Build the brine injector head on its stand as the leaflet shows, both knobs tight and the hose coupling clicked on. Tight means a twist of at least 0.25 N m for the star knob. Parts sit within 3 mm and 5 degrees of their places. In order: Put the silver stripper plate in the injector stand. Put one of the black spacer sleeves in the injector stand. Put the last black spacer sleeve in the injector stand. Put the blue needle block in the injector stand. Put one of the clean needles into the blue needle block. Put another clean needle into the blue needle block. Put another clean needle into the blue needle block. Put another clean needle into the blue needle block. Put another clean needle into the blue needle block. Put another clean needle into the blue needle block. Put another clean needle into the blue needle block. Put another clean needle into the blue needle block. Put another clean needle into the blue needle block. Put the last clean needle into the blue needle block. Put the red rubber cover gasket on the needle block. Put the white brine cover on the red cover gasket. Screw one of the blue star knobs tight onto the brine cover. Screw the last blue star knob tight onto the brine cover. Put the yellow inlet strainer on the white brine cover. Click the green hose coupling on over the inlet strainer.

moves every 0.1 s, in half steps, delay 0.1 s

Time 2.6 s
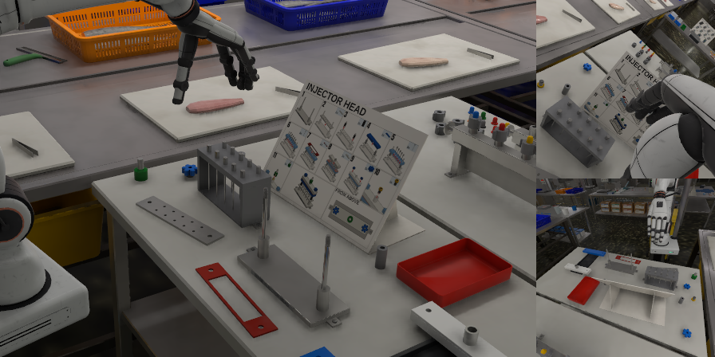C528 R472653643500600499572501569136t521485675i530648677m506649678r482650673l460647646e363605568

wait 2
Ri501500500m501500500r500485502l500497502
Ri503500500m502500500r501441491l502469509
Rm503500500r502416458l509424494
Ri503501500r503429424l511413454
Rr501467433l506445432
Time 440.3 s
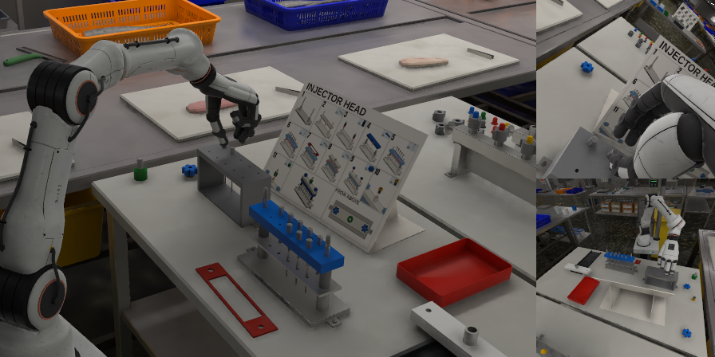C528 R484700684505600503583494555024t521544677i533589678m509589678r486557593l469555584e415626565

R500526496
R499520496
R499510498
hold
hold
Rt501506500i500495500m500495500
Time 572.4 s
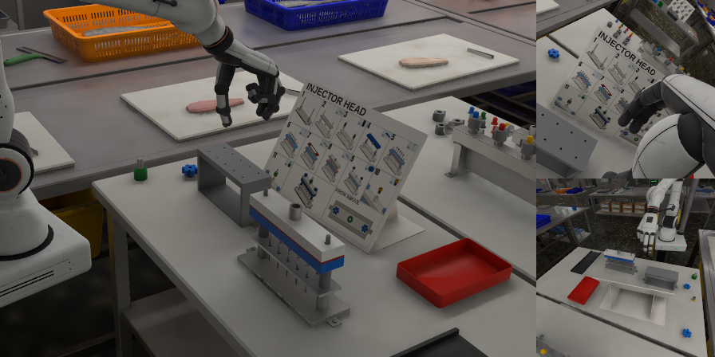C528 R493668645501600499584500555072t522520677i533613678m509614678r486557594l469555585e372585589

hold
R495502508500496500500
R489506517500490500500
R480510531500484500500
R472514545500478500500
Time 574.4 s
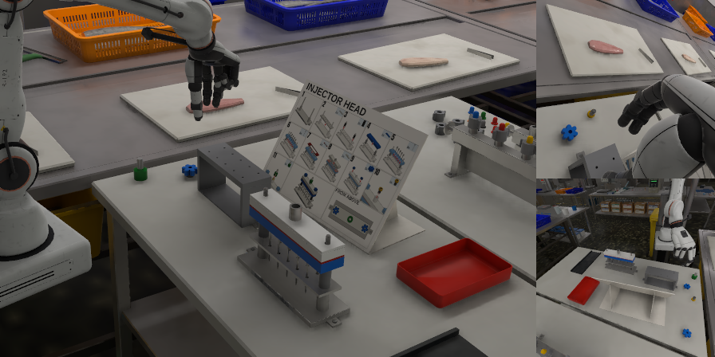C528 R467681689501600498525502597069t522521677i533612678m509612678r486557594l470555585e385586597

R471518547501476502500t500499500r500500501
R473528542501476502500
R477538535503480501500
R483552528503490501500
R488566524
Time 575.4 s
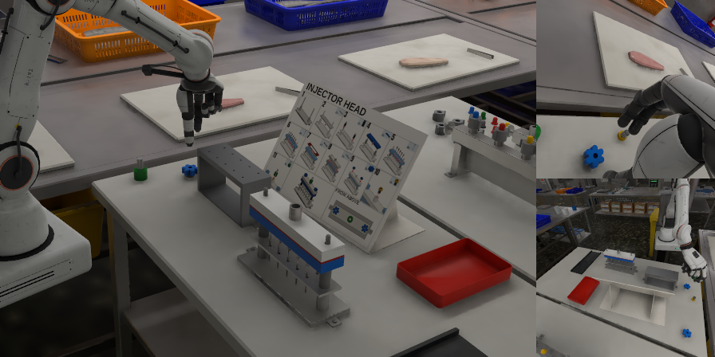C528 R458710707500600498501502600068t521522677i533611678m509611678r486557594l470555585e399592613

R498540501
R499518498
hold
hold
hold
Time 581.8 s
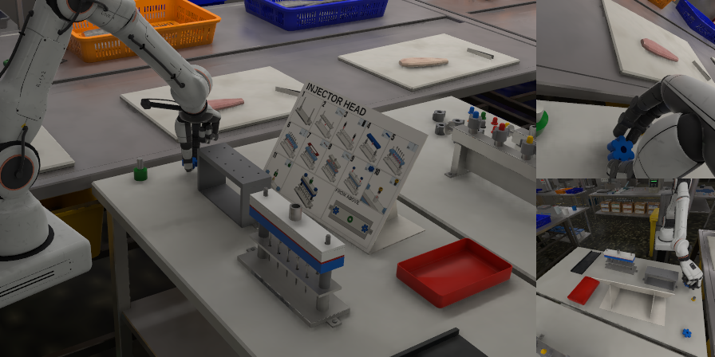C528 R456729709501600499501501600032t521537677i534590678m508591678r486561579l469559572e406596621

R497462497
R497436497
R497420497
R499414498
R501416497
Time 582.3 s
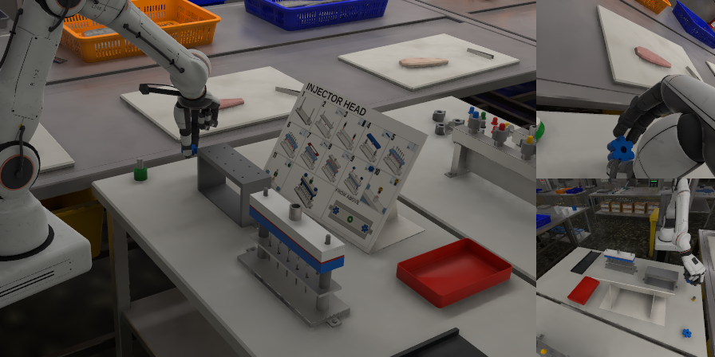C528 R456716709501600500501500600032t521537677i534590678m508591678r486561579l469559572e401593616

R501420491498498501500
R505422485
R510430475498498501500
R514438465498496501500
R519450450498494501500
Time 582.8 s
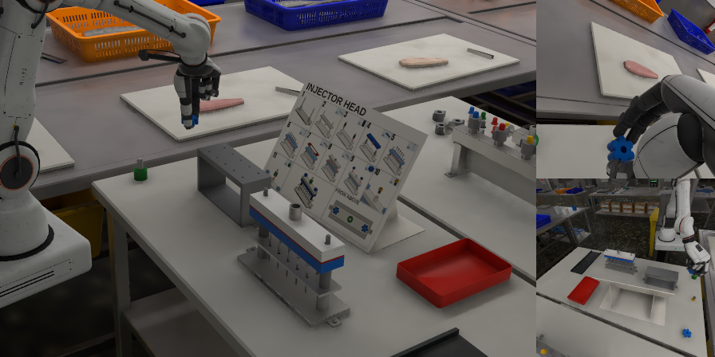C528 R457695706501600500500500600032t521537677i534590678m508591678r486561579l469559572e394589608

R524462440498492501500
R529470429498490501500
R532476426498490501500t500516496m501494498
R535478423497490503500
R536478420496490501500
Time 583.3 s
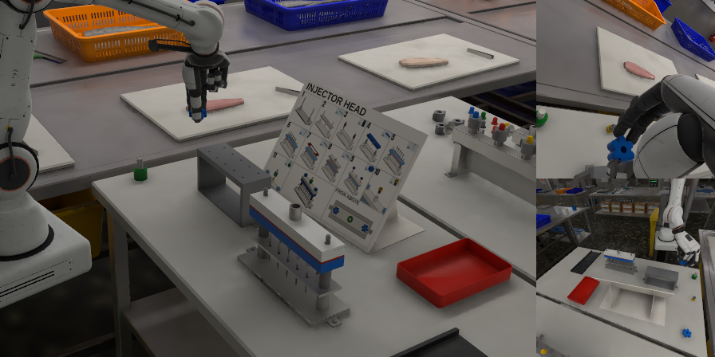C528 R464685690502600500492500600032t521537677i534590678m508591678r486561579l469559572e391587601

R537480417496490501500
R535478418496490501500
R536478420496490501500
R535476423496490501500
R535480423496490501500
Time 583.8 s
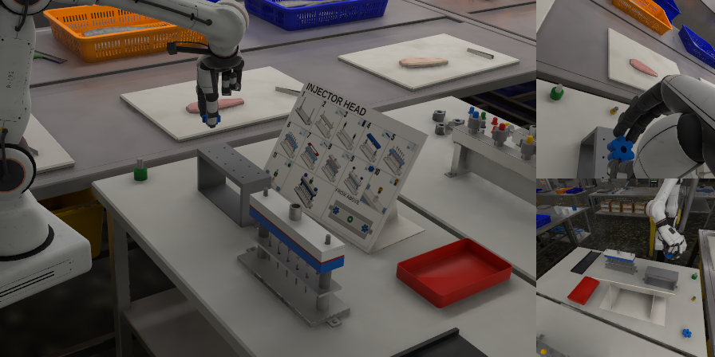C528 R474679669502600499483501599032t521538677i534590678m509592678r486561579l469559572e392587597

R535482423496490501500
R535486423496490501500
R536488420496492501500
R537496424
R540502425498498501500
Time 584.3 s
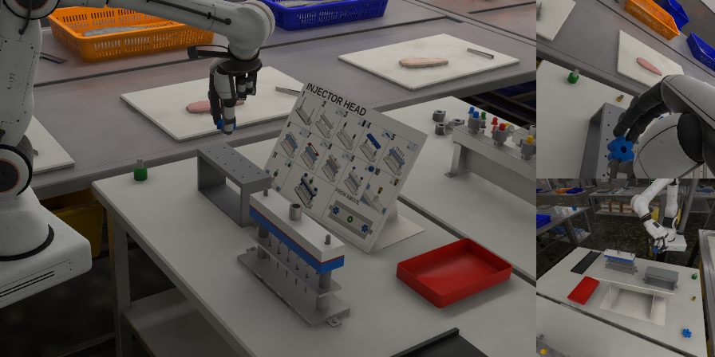C528 R483674648502600499475502597032t521538677i534590678m509592678r486561579l469559572e397588595

R537508424
R539512423
R540514425
R540514425
R540514425
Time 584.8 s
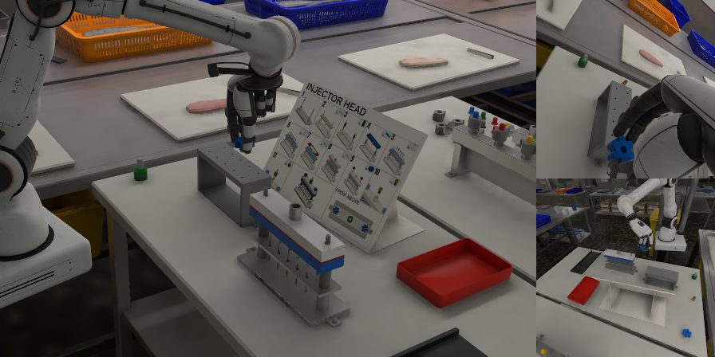C528 R494676627502600499474502596032t521538677i534590678m509592678r486561579l469559572e406591591

R538512430
R529510446
R520508462
R510504481
hold
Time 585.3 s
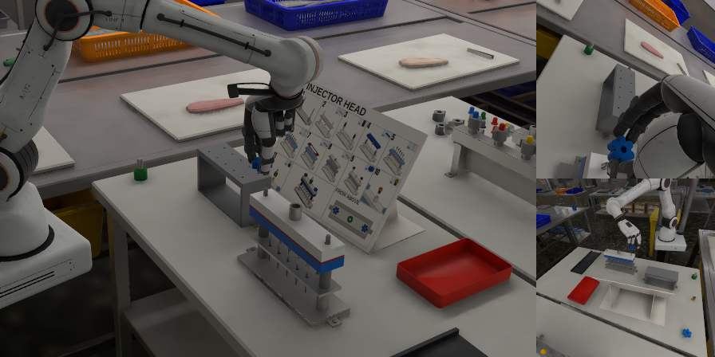C528 R504679611501600499474502596032t521538677i534590678m509592678r486561579l469559572e415595587

hold
R496498501498500501500
hold
Rt502515496i498492498
hold
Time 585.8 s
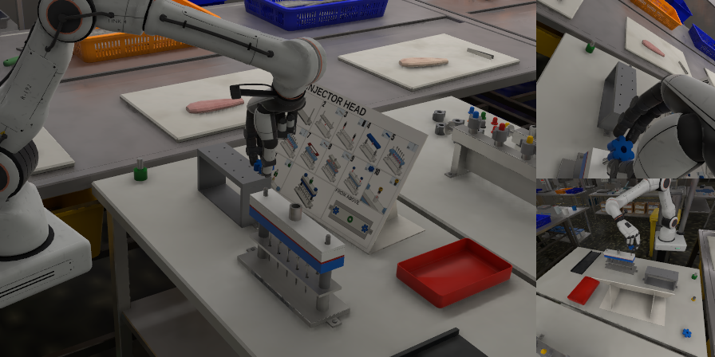C528 R504680610501600497474503596032t521538677i534590678m509592678r486561579l469559572e416595587

hold
R497498503
hold
hold
hold
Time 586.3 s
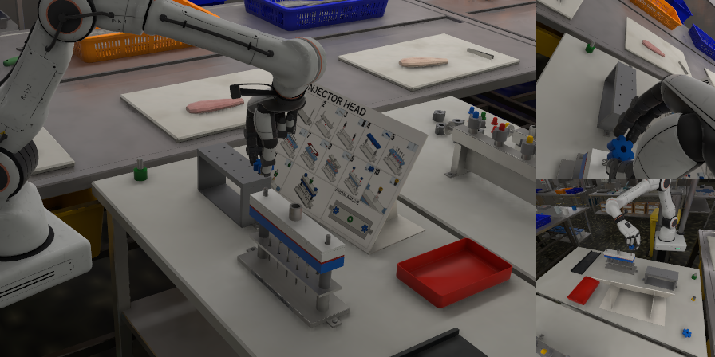C528 R504680611501600497474503596032t522538676i534590678m509591678r486561579l469559572e416595587

R498500501
R500502500
R502508499
R503512501t499515497
R503514501502500499500
R503514501
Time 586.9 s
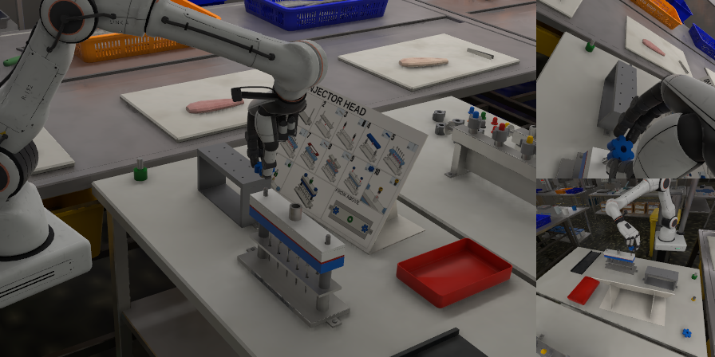C528 R505682611501600497474503596032t522538676i534590678m509591678r486561579l469559572e417596587

R502514499
R500512500
R501512502
R503512501502500499500
R503508501
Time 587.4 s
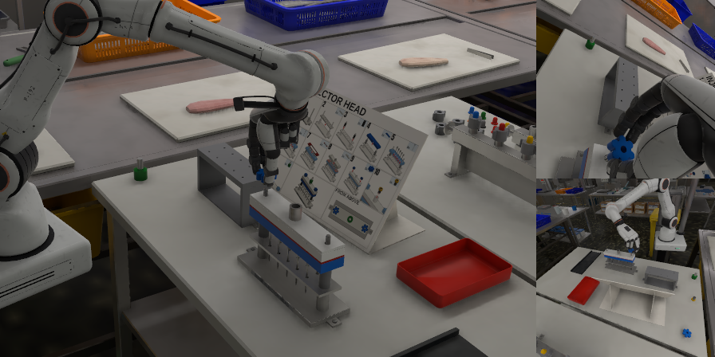C528 R506686611501600498474502596032t522538677i534590678m509592678r486561579l469559572e419597587

R500504500
hold
hold
hold
R497500499
R495504498
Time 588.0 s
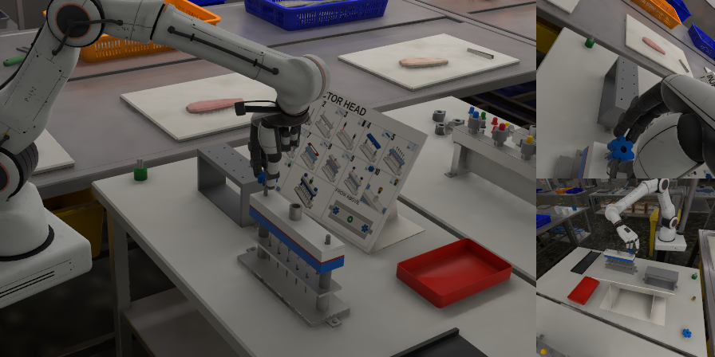C528 R506687611501600499474501596032t522538677i534590678m509592678r486561579l469559572e420597587

hold
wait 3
R498500501
R498502501498500501500
R496504501
hold
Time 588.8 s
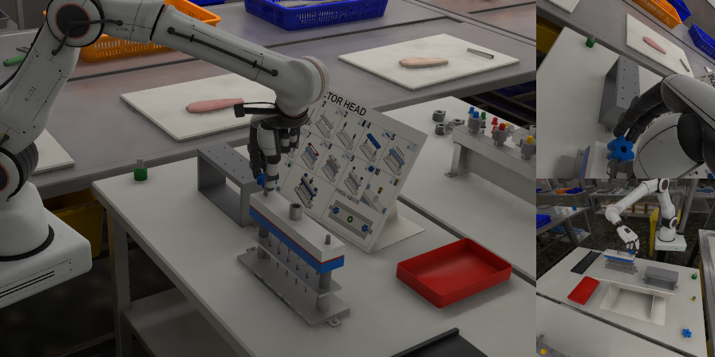C528 R506688611501600499474502596032t522538677i534590678m509592678r486561579l469559572e420597587

hold
R498506501
hold
hold
R497504499500506500500
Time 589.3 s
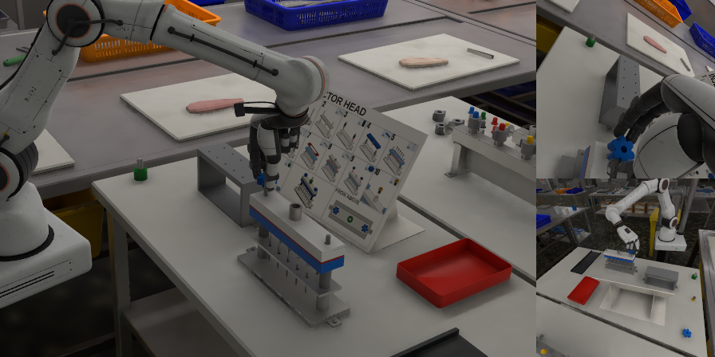C528 R506688611501600498474502596032t521538677i534590678m509591678r486561579l469559572e420597587

R497504499500512500500
R497504499500522500500
R497504499500532500500
R498504501502536499500
R498504501502536499500
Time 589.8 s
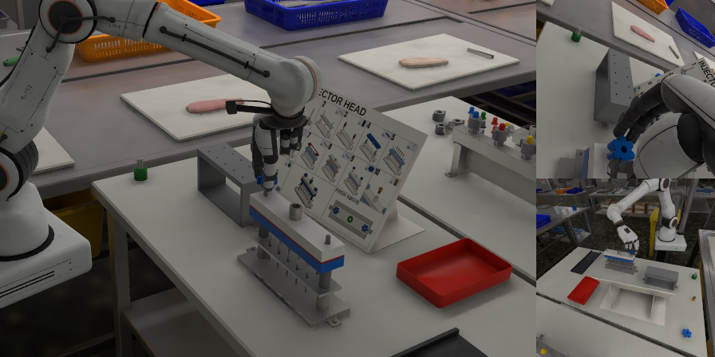C528 R506688611500600498490502599032t521538677i534590678m509591678r486561579l469559572e416595587

R497504499499534498500
R497504499499534498500
R499504498501536497500
R499504498501534497500
R497504499499534498500
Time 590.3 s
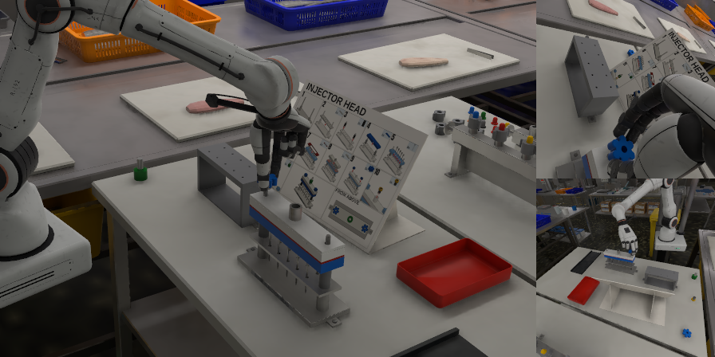C528 R506688611499600498523502597031t521538677i534590678m509591678r486561579l469559572e407591587

R497504499499536498500
R497504499499536498500
R497504499500536500500
R499504498500534500500t502515496
R500502500499534498500
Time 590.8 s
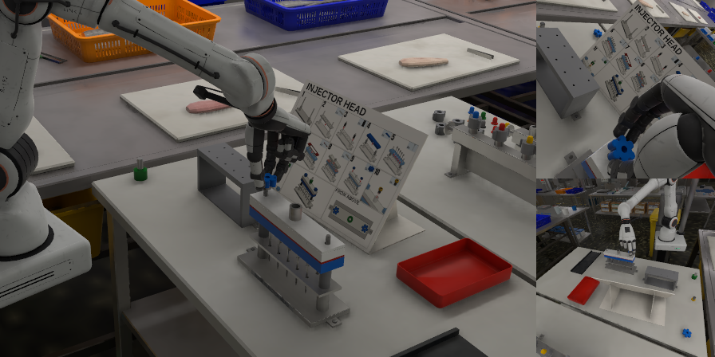C528 R506689611498600498554502584031t521538677i534590678m509591678r486561579l469559572e397588588

R498498501499526496500
R498496501501518497500
hold
R499500498499502498500
Rt501512497i499493498m500495498
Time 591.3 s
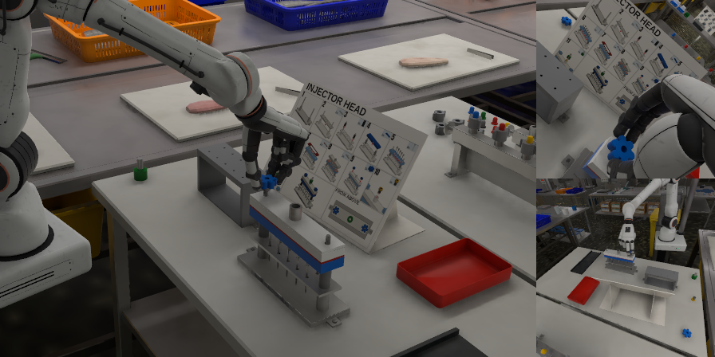C528 R506689611498600499570502571031t521538676i534590678m509591678r486561579l469559572e392586589

R498498501t501510498i499494498m500496499
hold
R500498500500506500500
R500500500500514500500
R499498498500522500500
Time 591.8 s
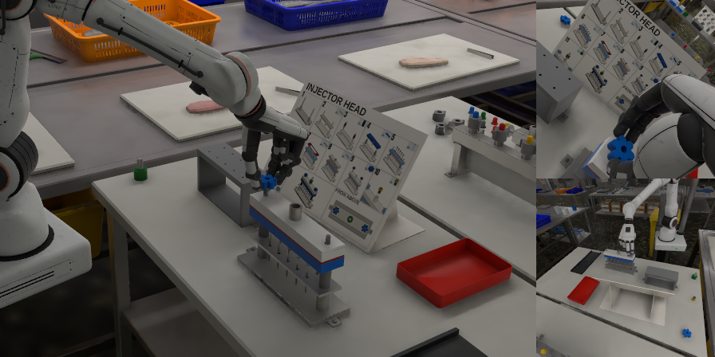C528 R506689611499600499572502570032t522538676i534590678m510591678r486561579l469559572e391586589

R499498498500530500500t501512497
R497500499499534498500t501514497i498493498m499495498
R498500501497536499500t501515496i498492498m499494498
R498498501497536499500
R498498501500534500500
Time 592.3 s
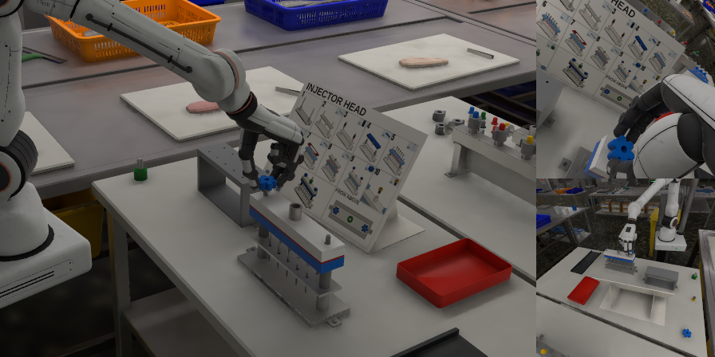C528 R506690611498600499588502547031t522538676i533590678m509591678r486561579l469559572e385585590

R499498498500534500500t500514497
R499500498497534499500
R498500501497534499500
R498500501497534499500
R499500498498534501500
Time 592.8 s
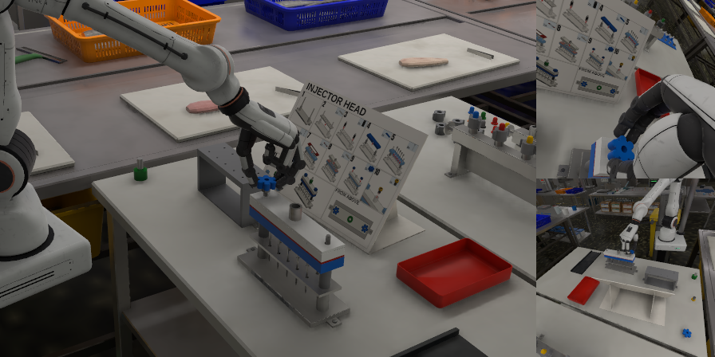C528 R505690611498600500599502515031t522538676i533590678m509591678r486561579l469559572e380585590

R499500498498534501500
R497500499498534501500
R497500499497532499500
R497500499497526499500
R499500498498518501500
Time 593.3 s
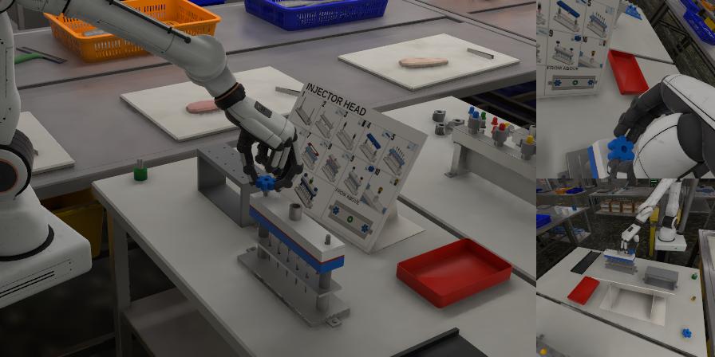C528 R505690611499600501598502483031t522539676i533590678m509591678r486561579l469559572e380585591

R499500498
hold
Rt500512497i499493498m500495498
Rt499509498i499494498m500496498
R497498499500502500500
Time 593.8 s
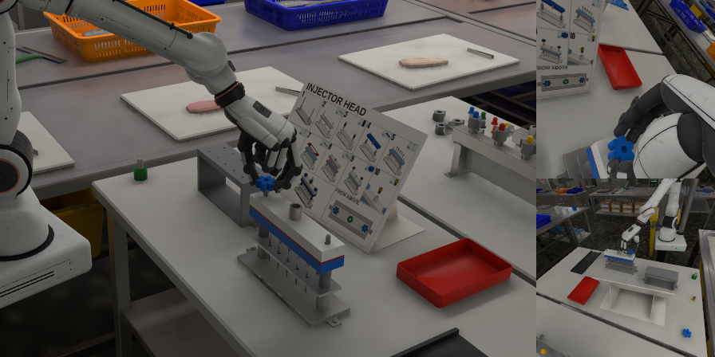C528 R505690611498600500597502475031t522539676i533590678m509591678r486561579l469559572e381585591

R497498499500506500500
R497498499500512500500
R499500498500522500500t500510498i499493499
R499500498500530500500
R499500498498534501500t500512497m500495498
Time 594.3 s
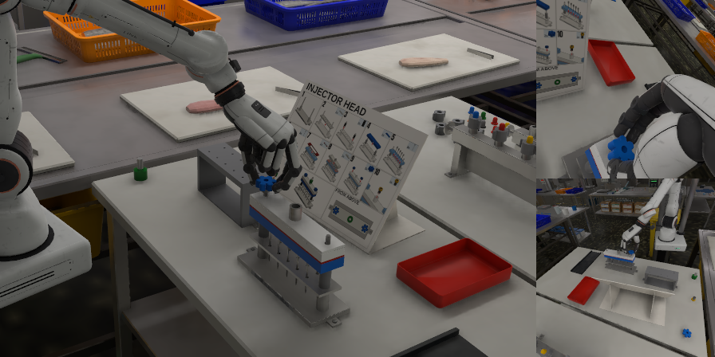C528 R505690611499600501593502462031t521538676i533590678m509592678r486561579l469559572e382585591

R497500497498534501500t500514497i499492498m500494498
R495500498498534501500
R496500500500534500500
R497502499501534502500
R497500499499534503500
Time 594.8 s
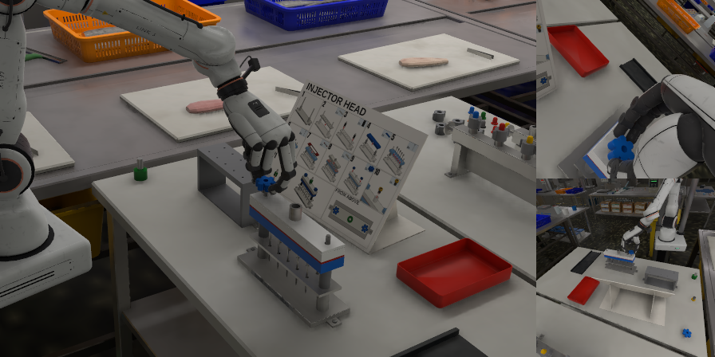C528 R505690611500600502575501434031t521539676i533590678m509592678r486561579l469559572e387586594

R497500499499534503500
R496502500499534503500
R496500500498534501500
R496500500498534501500
R496500500501534502500
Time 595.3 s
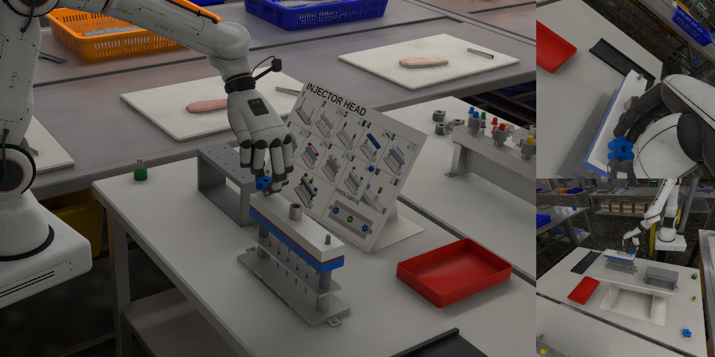C528 R505690611500600501550501413031t521539676i534590678m509592678r486561579l469559572e395588598

R496500500501534502500
R496500500501534502500
R496500500501534502500
R497500499501532502500
R496500500499532503500
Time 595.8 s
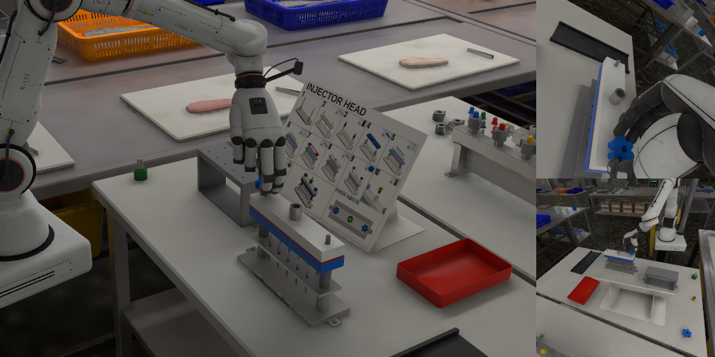C528 R506690611500600502518502402031t521539676i534590678m509592678r486561579l469559572e403591602

R496502500499534503500
R496502500501534502500
R496500500501534502500
R496500500501534502500
R496502500500534500500
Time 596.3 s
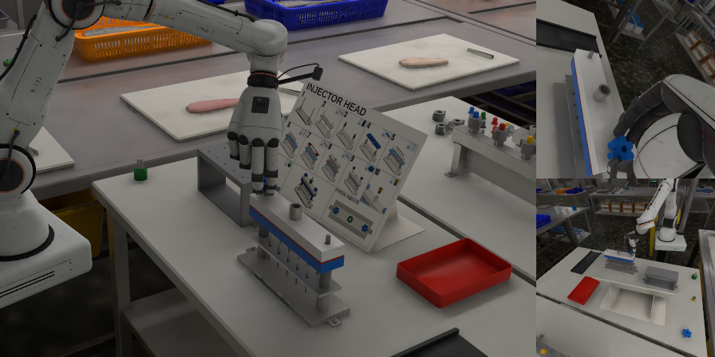C528 R506691611500600501486501401031t522539676i534590678m509592678r486561579l469559572e412595605

R496500500500534500500
R496500500501534502500
R496500500503534501500
R496500501503532501500
R494498502501532502500
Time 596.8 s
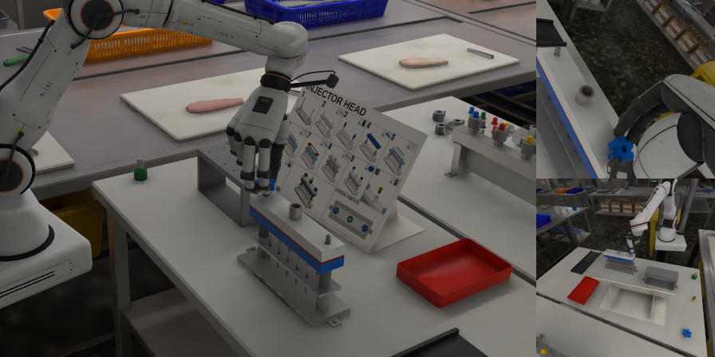C528 R506691611501600501454502411031t522539676i534590678m509592678r486561579l469559572e421600607

R494500502501534502500
R496500501502532499500
R496500501502526499500t498513497i499491497
R496500501501516502500
R496500501501506502500
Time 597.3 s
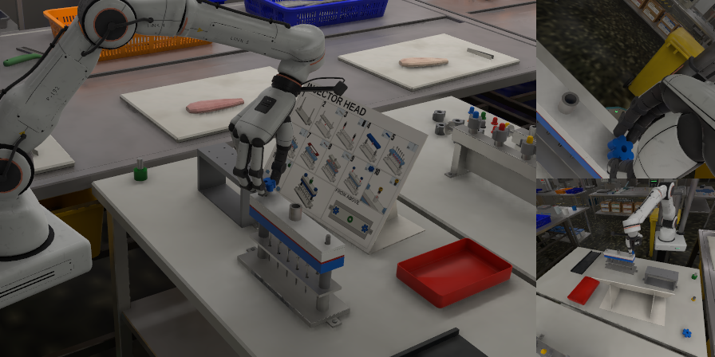C528 R506691611501600501431501428031t522539676i534590678m509592678r486561579l469559572e427604607

R496498501502502499500
hold
hold
R496500501
R496502500
hold
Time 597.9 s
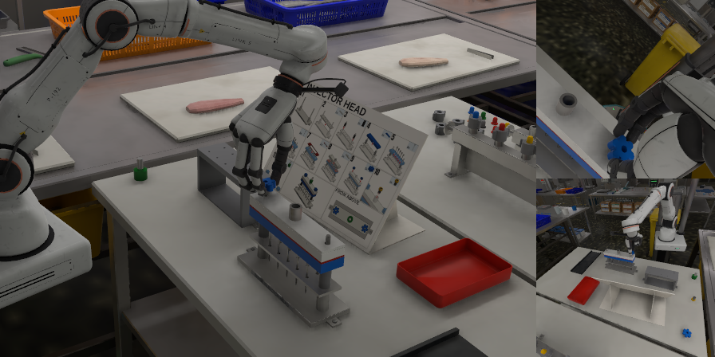C528 R506691611501600501429502429031t521539676i534590678m509592678r486561579l469559572e428605607

R497504499
R496504500
R496504500
R496506500
hold
R496506500
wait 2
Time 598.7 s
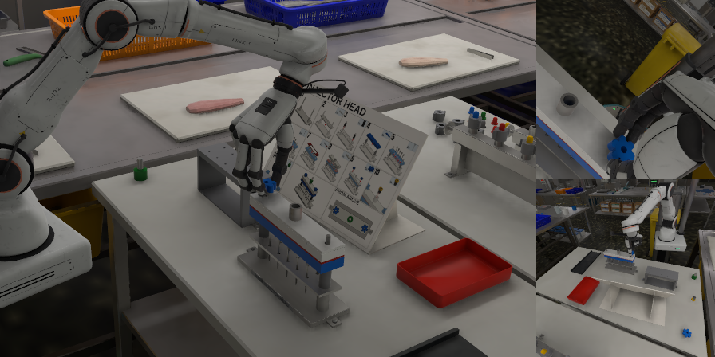C528 R506692611502600501429502429031t522538677i534589678m509591677r486561579l469559572e428605607

Rt499507498i499496499m500498499
Rt500501500i500500501m500499500
Rt500499500i500501500m500501500
Rt500499500i500502500m500502500
Rt499499500i500502499m500503500
Rt499498500i500503500m500503500
Rt499493500i500512500m500509501r500498505l501498504
